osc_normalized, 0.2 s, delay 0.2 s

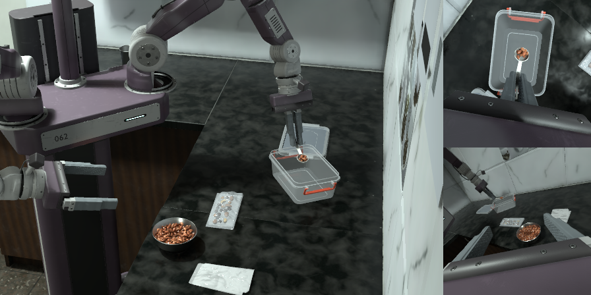R 386 -99 211, 17 95 -28, 96 -22 -15, 110. L 317 517 116, 30 -1 -95, -32 -94 -9, 9. Camera 1590 -568 1036, -73 47 -49, 54 84 1

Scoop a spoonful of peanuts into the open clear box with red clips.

[0.000, 0.000, 0.000, 0.000, 0.000, 0.000, -1.00, 0.027, -0.009, 0.020, 0.149, 0.167, -0.047, 0.88]
